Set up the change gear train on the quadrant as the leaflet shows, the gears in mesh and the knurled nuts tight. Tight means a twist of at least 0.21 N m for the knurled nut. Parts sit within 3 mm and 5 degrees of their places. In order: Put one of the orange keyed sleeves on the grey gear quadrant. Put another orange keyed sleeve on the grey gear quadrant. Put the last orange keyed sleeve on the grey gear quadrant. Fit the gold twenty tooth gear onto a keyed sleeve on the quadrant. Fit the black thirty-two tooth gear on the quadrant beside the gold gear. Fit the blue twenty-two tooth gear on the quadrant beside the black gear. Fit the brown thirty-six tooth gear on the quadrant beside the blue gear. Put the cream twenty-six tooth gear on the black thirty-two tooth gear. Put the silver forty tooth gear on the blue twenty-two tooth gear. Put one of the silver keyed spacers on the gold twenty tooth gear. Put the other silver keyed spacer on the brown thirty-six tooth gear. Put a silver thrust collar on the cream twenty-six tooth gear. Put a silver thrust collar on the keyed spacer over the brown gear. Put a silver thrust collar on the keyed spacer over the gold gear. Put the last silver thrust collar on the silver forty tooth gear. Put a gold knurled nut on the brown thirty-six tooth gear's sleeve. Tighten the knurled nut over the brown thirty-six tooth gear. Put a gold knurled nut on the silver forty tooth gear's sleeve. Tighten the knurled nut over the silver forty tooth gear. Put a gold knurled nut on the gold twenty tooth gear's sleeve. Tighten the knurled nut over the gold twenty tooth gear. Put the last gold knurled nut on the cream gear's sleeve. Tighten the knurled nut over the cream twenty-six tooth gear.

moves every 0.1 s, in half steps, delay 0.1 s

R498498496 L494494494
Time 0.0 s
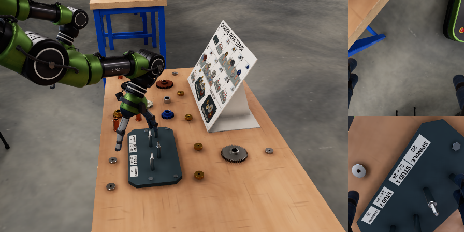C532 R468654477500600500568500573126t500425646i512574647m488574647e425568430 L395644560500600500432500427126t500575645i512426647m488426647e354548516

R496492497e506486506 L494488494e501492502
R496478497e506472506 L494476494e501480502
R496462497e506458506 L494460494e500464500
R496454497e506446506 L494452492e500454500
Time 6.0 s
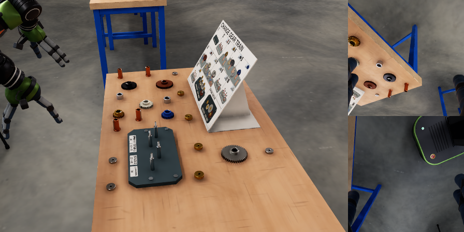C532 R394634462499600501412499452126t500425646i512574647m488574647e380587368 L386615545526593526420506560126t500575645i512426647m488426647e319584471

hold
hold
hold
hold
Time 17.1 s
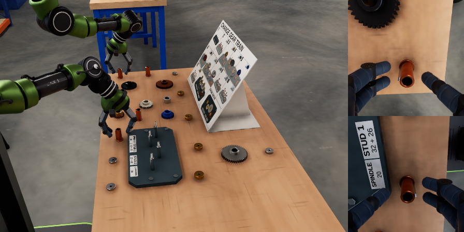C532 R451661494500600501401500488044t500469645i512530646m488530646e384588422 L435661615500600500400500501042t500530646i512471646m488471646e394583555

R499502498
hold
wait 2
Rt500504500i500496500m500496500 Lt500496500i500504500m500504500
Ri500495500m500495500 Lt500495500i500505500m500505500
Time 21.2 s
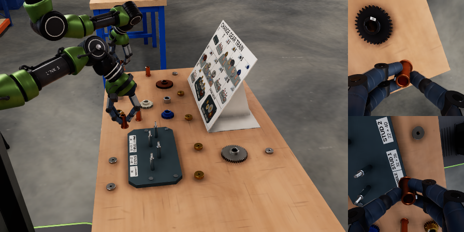C532 R459641484500600500400500506007t500487644i512511646m488511646e382588421 L439650612500600499409500542006t500512645i512487647m488490646e390586549

R552484418499538498500 L522480473502546499500
R554492417499538498500 L523480470502546499500
R555494416500538500500 L523480470500546500500
R555498416500538500500 L523482470500546500500
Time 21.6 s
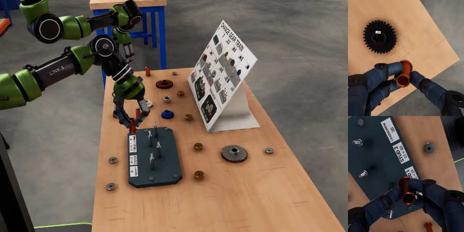C532 R468638471500600501403500525007t500487644i512511646m488511646e382588423 L443647608500600500423500564006t500512645i512487647m488490646e387586545

R552498418497538499500 L522482473500546500500
R547500426497534499500 L524482473500546500500
R541500436497528499500 L522482473500546500500
R532504449499522498500 L524482472500546500500
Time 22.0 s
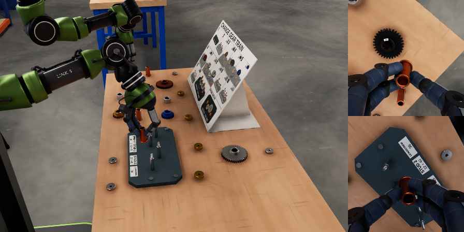C532 R477638458500600501410499545007t500487644i512511646m488511646e385588425 L447644604500600499441500581006t500512645i512487647m488490646e385587542

R523510463499516498500 L522482473501546497500
R513514477 L521484475501542497500
R505512488500506500500 L517488480499536498500
L512490485500528500500
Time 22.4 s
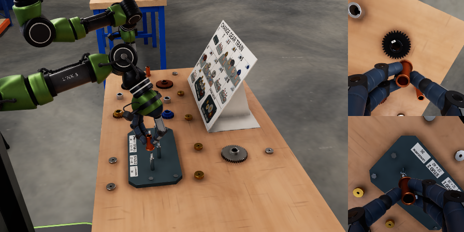C532 R481639452500600500416500554007t500487644i512511646m488511646e387588426 L450642600500600500463500593006t500512645i512487647m488490646e382587540

L510492488500522500500
Rt500511496m500489496 L506494490
L503494494500510500500
L502496495
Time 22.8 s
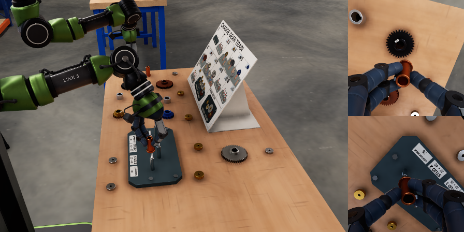C532 R482640451500600500416500555007t500487644i512511646m488511646e387588426 L453640598499600500476500597006t500512645i512487647m488490646e381587539

hold
R499500498
hold
hold
hold
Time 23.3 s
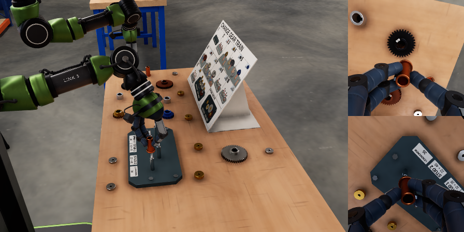C532 R482641451500600500416500555007t500487644i512511646m488511646e387588426 L453640597499600500479500598006t500512645i512487647m488490646e381587539

hold
R498500496503500501500
R499500494506500503500
R501502493507500505500
R502504492507500505500
R502508492506500503500 Lt500488495i500515493
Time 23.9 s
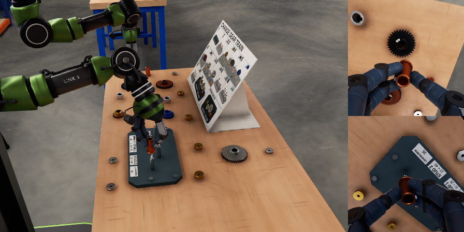C532 R482641451498600503416497554007t500487644i512511646m488511646e388588426 L453640597499600500479500598006t500512645i512487647m488490646e381587539

R500512496
R498516496503500501500
R497516499
R498514501
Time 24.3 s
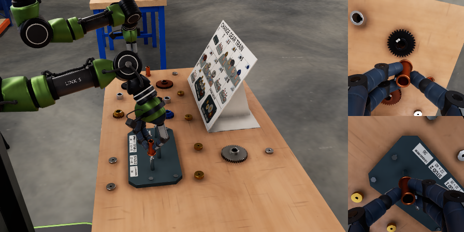C532 R482643450497600505416494554007t500487644i512511646m488511646e388588426 L453640597499600500479500598006t500512645i512487646m488490646e381587539

R498510501
R498506501
R497506499
hold
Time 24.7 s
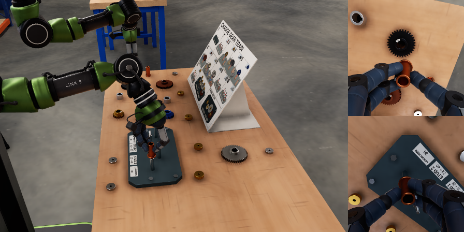C532 R482645450497600506416494554007t500487644i512511646m488511646e388588426 L453640597499600500479500598006t500512645i512487646m488490646e381587539

R496506497
R499506498
R499508498
R498508501
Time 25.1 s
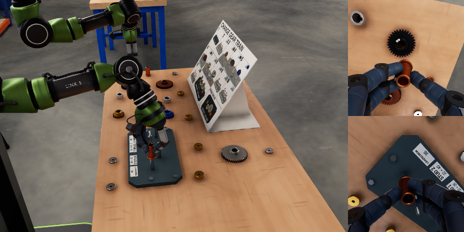C532 R482646450497600506416494554007t500487644i512511646m488511646e388588426 L453640597499600500479500598006t500512645i512487646m488490646e381587539

R498508501
R498508501
R497510499
R498510496
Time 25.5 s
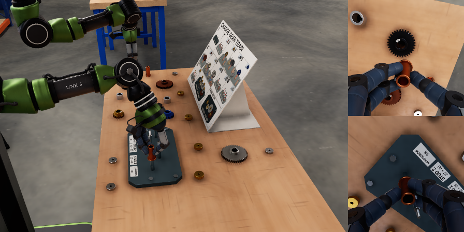C532 R482647450497600506416494554007t500487644i512511646m488511646e388588426 L453640597499600500479500598006t500512645i512487646m488490646e381587539

Rm500489495
hold
hold
hold
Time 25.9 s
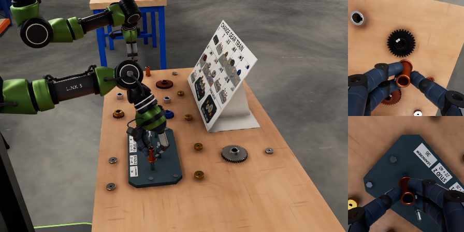C532 R482649450497600506416494554007t500487644i512511646m488511646e388588426 L453640597499600500479500598006t500512645i512487646m488490646e381587539

R496506497
R495512498
R495516498
R496518500
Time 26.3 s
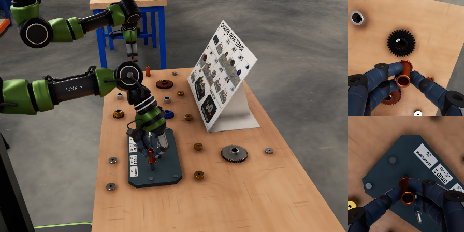C532 R482650450497600506416494554007t500487644i512511646m488511646e388588426 L453640597499600500479500598006t500512645i512487646m488490646e381587539

R496522497
R496524497
R496522497
R496520497
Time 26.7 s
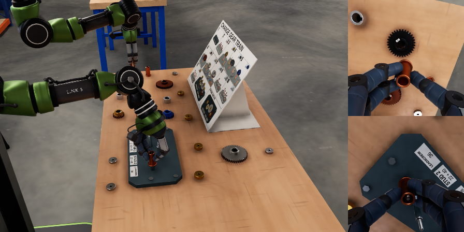C532 R482653450497600506416494554007t500487644i512511646m488511646e388588426 L453640597499600500479500598006t500512645i512487646m488490646e381587539

R496516497
R496514497
R496512497
R496510497
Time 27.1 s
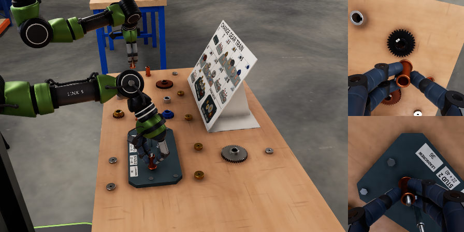C532 R482656450497600506416494554007t500487644i512510646m488511646e389588426 L453640597499600500479500598006t500512645i512487646m488490646e381587539

R496510497
hold
R497504499
hold
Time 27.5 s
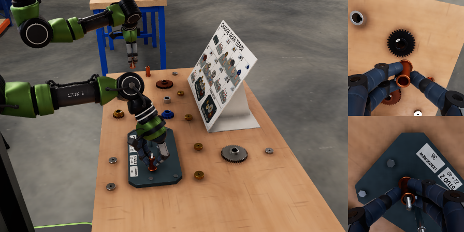C532 R482657450497600506416494554007t500487644i512510646m488511646e389588427 L453640597499600500479500598006t500512645i512487646m488490646e381587539

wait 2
R496500497t500506498i500495498m500494498
Rt500499500i500499500m500499500
Rt500499500i500502500m500501500
Rt500498500i500503500m500503500
Rt500497500i500504500m500504500
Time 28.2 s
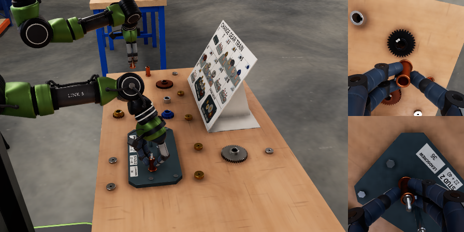C532 R482658450497600506416494554010t500485645i512511646m488512647e389588427 L453640597499600500479500598006t500512645i512487646m488490646e381587539

Rt500492500i500510500m500510500 Lt500488496m500510495
Rt500485500i500515500m500518499
Rt500489500
Rm500509500
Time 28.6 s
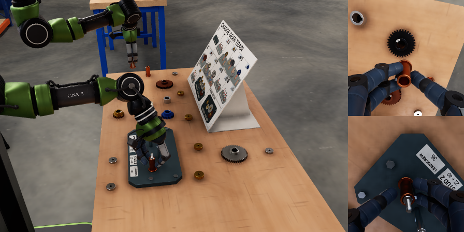C532 R482658450497600506416494554026t500477645i512520646m488521646e389588426 L453640597499600500479500598006t500513646i512488646m488491645e381587539

Rm500502500
Rm500499501
Ri500501500
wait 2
R500482500499498498500
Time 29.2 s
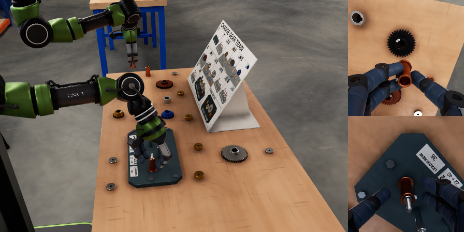C532 R482658450497600506416494554041t500471645i512528646m488529647e389588427 L453640597499600500479500598006t500513646i512488646m488491645e381587539

R500462500496496497500
R500434500494494497500
R498416505493490495500 Lt500486494m500508497
R493422529493482495500
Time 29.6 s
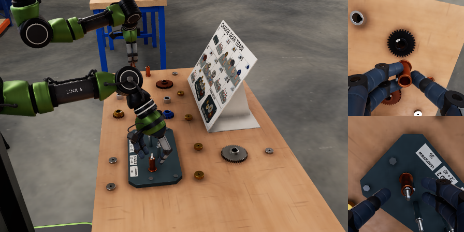C532 R482651450498600503415496553041t500471645i512529646m488529647e388588426 L453640597499600500479500598006t500513646i512488646m488491645e381587539

R486440555495474496500
R481466580496468497500
R479482597497466499500
R476492605500464500500
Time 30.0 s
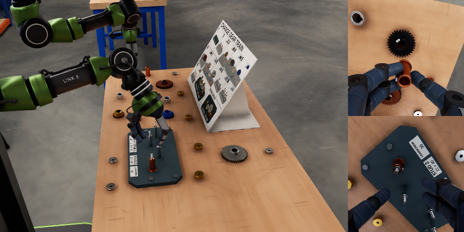C532 R480642459500600500409500541041t500471645i512529646m488529647e387588426 L453640597499600500479500598006t500513646i512488646m488491646e381587539

R474494609500464500500
R475496611503464501500
R477498610503464501500
R478498609503464501500
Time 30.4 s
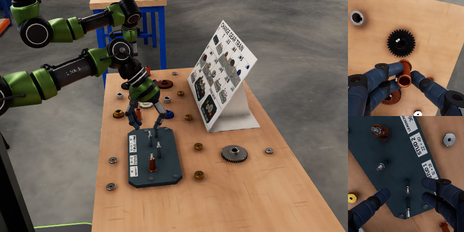C532 R477642476500600500402500522041t500471645i512529646m488529647e390588428 L453640597499600500479500598006t500513646i512488646m488491646e381587539

R479498606500464500500
R477500607500464500500
R477504607502464499500
R472510605503464501500
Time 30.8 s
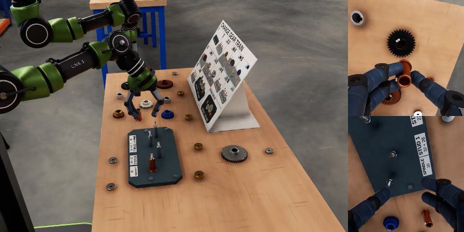C532 R474642494500600499400500502041t500471645i512529646m488529647e394587433 L453640597499600500479500598006t500513646i512488646m488491646e381587539

R470516602503464501500
R469526600503466501500
R469534596502468499500
R471534586502474499500
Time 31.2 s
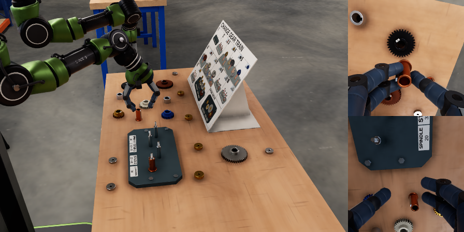C532 R470645510500600500401500483041t500471645i512529646m488529647e397586439 L453640597499600500479500598006t500513646i512488646m488491646e381587539

R473532573500478500500
R476524558500482500500
R480518544503486501500
R485514531503490501500
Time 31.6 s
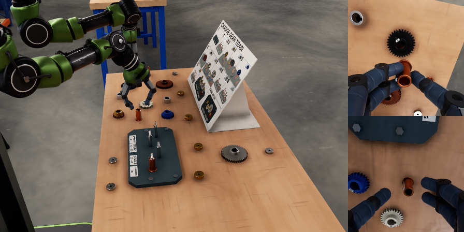C532 R466650522500600499404500471041t500471645i512529646m488529647e400584446 L453640597499600500479500598006t500513646i512488646m488491646e381587539

R491510521
R495504512500496500500 Lt500486494i500513495
R497502504
hold
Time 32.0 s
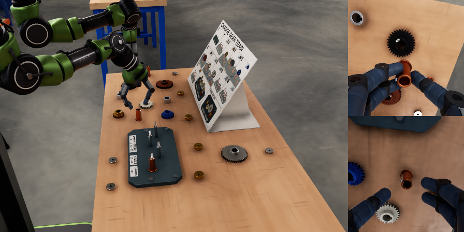C532 R465652526500600500405500468041t500471645i512529646m488529647e401584448 L453640597499600500479500598006t500512646i512488646m488490646e381587539

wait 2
R499504498
R499512498
R498524496
R498534496
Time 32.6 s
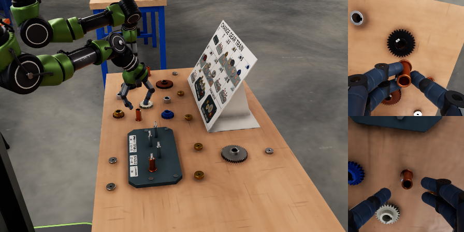C532 R465653526500600500406500467041t500471645i512529646m488529647e401584448 L453640597499600500479500598006t500512646i512487646m488490646e381587539

R496538497
R494540497
R494534497
R495526498
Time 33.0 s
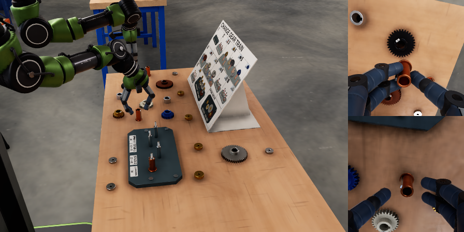C532 R465658526500600500405499467041t500471645i512529646m488529647e402583449 L453640597499600500479500598006t500512646i512487646m488490646e381587539

hold
hold
R498502496
hold
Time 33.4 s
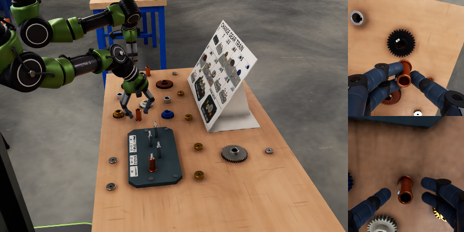C532 R464662526500600500406500467041t500471645i512529646m488529647e402583450 L453640597499600500479500598006t500512646i512487646m488490646e381587539

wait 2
Rt500503501i500497501m500495500
Rt500504501i500496501
Rt500504500i500496500m500495500
Rt500506500i500494500m500495500
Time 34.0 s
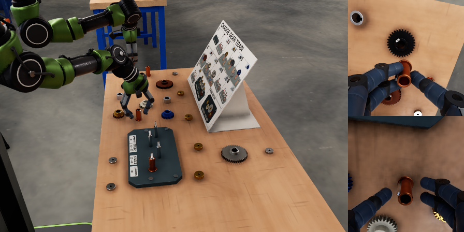C532 R464662526500600500406500467037t500473646i512527647m488526647e402583450 L453640597499600500479500598006t500512646i512487646m488490646e381587539

Rt500506500i500494500m500495500
Rt500505500i500495500m500495500
Rt500505500i500494500m500495500
Rt500505500i500494500m500495500
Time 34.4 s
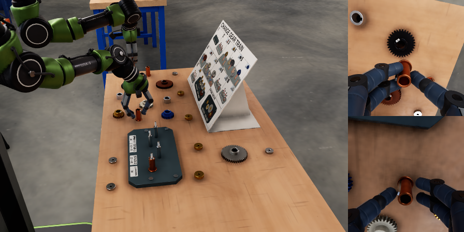C532 R464662526500600500406500467024t500479646i512521647m488520647e402583450 L453640597499600500479500598006t500512646i512487646m488490646e381587539

Rt500505500i500495500m500495500
Rt500505500i500494500m500494500
Rt500506500i500494500m500494500
Rt500503500i500494500m500494500
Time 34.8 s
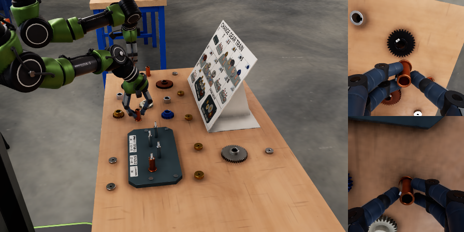C532 R464662526500600500406500467013t500484646i512515647m488515647e402583450 L453640597499600500479500598006t500512646i512487646m488490646e381587539

Rt500500499i500499499m500494499
Rt500504498i500496498m500498499
Rt500510496i500493497m500495498
Rt500513495i500491497m500495497
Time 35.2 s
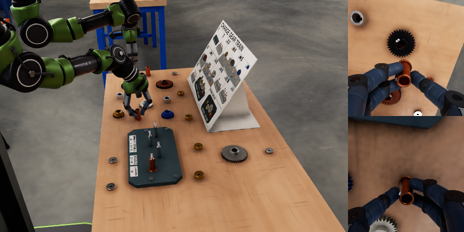C532 R464662526500600500406500467010t500485646i512513647m488510647e402583450 L453640597499600500479500598006t500512646i512487646m488490646e381587539

Rt500511496m500494497
Rm500493497
hold
R499496498
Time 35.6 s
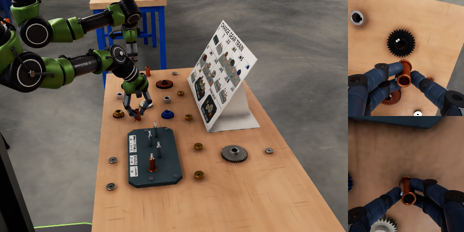C532 R464662526500600500406500467007t500487645i512513647m488511646e402583450 L453640597499600500479500598006t500512646i512487646m488490646e381587539

R499484498
R499468498
R499448498
R500432496
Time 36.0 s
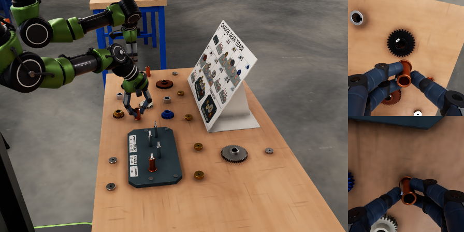C532 R464660526500600500406500467007t500487645i512513647m488511646e402583449 L453640597499600500479500598006t500512646i512487646m488490646e381587539

R507426483t500510496i500489496m500492497
R517428468499502503500t500511495i500488495m500491496
R527438449t500513495i500487495m500490496
R533450438497504504500
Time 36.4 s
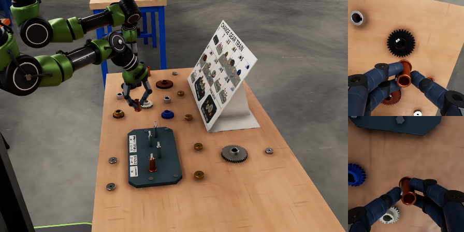C532 R465650524500600500405500468007t500488645i512513647m488510646e401584447 L453640597499600500479500598006t500512646i512487646m488490646e381587539

R537460428t500512495
R539466425497504504500
R541468424
R541472424497502504500
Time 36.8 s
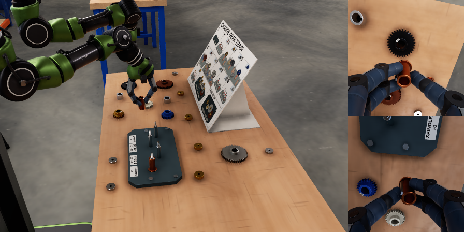C532 R471643514498600499405498469006t500488645i512513647m488510646e400585442 L453640597499600500479500598006t500512646i512487646m488490646e381587539

R538480423
R538490426498502501500
R536496431
R531500438
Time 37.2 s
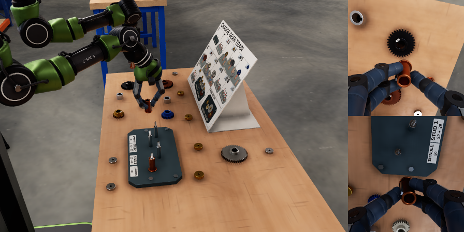C532 R478639502496600498405496470006t500488645i512513647m488510646e400586438 L453640597499600500479500598006t500512646i512487646m488490646e381587539

R526504450
R519506463
R512506476
R505508488
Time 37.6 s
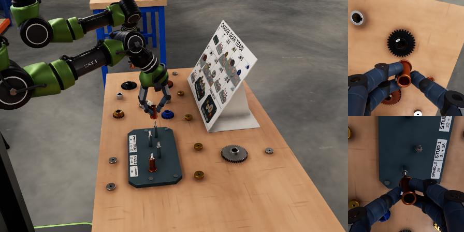C532 R482640494496600498404496471006t500488645i512513647m488510646e400586436 L453640597499600500479500598006t500512646i512487646m488490646e381587539

hold
hold
hold
hold
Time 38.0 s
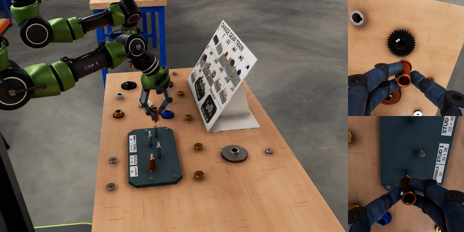C532 R483641492496600498404496471006t500488645i512513647m488510646e400586436 L453640597499600500479500598006t500512646i512487646m488490646e381587539

R498500496497500499500 Lt500486493m500507497
R499502498496500500500
R497508499494500501500
R498512501
R497518499
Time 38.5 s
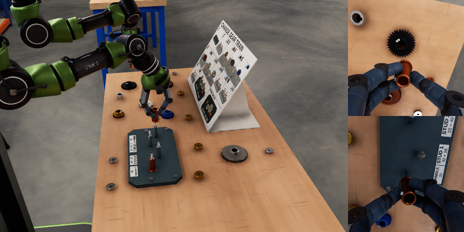C532 R483642492496600496404495471006t500488645i512513647m488510646e400586436 L453640597499600500479500598006t500511645i512487647m488490646e381587539

R496522497
R495522496
R498520496
R498516496
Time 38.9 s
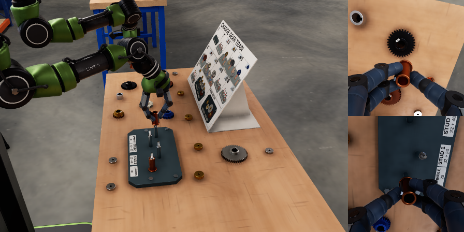C532 R483645492496600495404494471006t500488645i512513647m488510646e400586437 L453640597499600500479500598006t500511645i512487647m488490646e381587539

R499514498 Lt500487495i500515494m500509497
R499510498
R499510498i500486494m500492496
R499510498
